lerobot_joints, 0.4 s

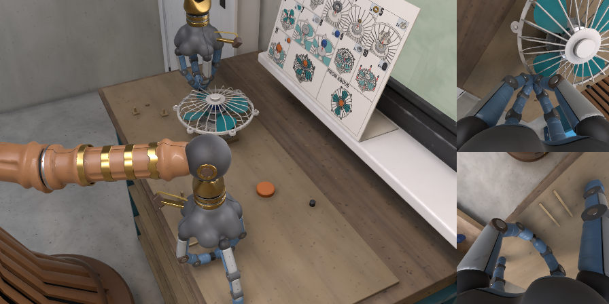R joints 62 -13 -38 105 -9 -95 -28, 449 -346 21, 0 -2 -100, 100 4 0, 8, tips 0 -14 163, 128 -1 171, 0 14 163, -117 -2 176. L joints 40 65 -110 93 -117 73 -30, 633 147 129, 0 0 -100, -2 -100 0, 3, tips 0 11 180, 11 0 180, 0 -12 180, -11 0 180. Torso joints 573. Base. Camera 230 -881 819, 33 68 -65, 90 -43 0
{"right_j1.pos": 62.3, "right_j2.pos": -13.0, "right_j3.pos": -38.1, "right_j4.pos": 105.5, "right_j5.pos": -8.8, "right_j6.pos": -94.7, "right_j7.pos": -27.8, "right_grip.pos": 4, "right_thumb_x.pos": 0.0, "right_thumb_y.pos": -13.9, "right_thumb_z.pos": 162.7, "right_index_x.pos": 128.4, "right_index_y.pos": -1.0, "right_index_z.pos": 171.3, "right_middle_x.pos": -0.3, "right_middle_y.pos": 14.2, "right_middle_z.pos": 163.3, "right_ring_x.pos": -116.8, "right_ring_y.pos": -1.5, "right_ring_z.pos": 176.1, "left_j1.pos": 40.0, "left_j2.pos": 65.3, "left_j3.pos": -110.1, "left_j4.pos": 92.7, "left_j5.pos": -117.0, "left_j6.pos": 73.2, "left_j7.pos": -29.9, "left_grip.pos": 2, "left_thumb_x.pos": 0.0, "left_thumb_y.pos": 10.9, "left_thumb_z.pos": 179.8, "left_index_x.pos": 10.7, "left_index_y.pos": -0.4, "left_index_z.pos": 180.1, "left_middle_x.pos": -0.4, "left_middle_y.pos": -11.8, "left_middle_z.pos": 180.1, "left_ring_x.pos": -11.1, "left_ring_y.pos": -0.3, "left_ring_z.pos": 180.3, "t1.pos": 573.0, "forward.pos": 0.0, "left.pos": 0.0, "turn_left.pos": 0.0}

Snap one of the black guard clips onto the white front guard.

{"right_j1.pos": 62.5, "right_j2.pos": -13.0, "right_j3.pos": -37.7, "right_j4.pos": 104.8, "right_j5.pos": -7.9, "right_j6.pos": -94.5, "right_j7.pos": -28.4, "right_grip.pos": 4, "right_thumb_x.pos": 0.0, "right_thumb_y.pos": -14.9, "right_thumb_z.pos": 162.7, "right_index_x.pos": 127.7, "right_index_y.pos": -1.1, "right_index_z.pos": 172.0, "right_middle_x.pos": -0.3, "right_middle_y.pos": 15.2, "right_middle_z.pos": 163.3, "right_ring_x.pos": -116.6, "right_ring_y.pos": -0.6, "right_ring_z.pos": 176.2, "left_j1.pos": 40.7, "left_j2.pos": 66.2, "left_j3.pos": -109.9, "left_j4.pos": 95.2, "left_j5.pos": -116.5, "left_j6.pos": 74.3, "left_j7.pos": -28.8, "left_grip.pos": 1, "left_thumb_x.pos": 0.0, "left_thumb_y.pos": 12.2, "left_thumb_z.pos": 179.6, "left_index_x.pos": 11.8, "left_index_y.pos": -0.2, "left_index_z.pos": 179.9, "left_middle_x.pos": -0.3, "left_middle_y.pos": -12.7, "left_middle_z.pos": 179.8, "left_ring_x.pos": -12.1, "left_ring_y.pos": 0.0, "left_ring_z.pos": 180.1, "t1.pos": 572.0, "forward.pos": 0.0, "left.pos": -0.2, "turn_left.pos": 0.0}
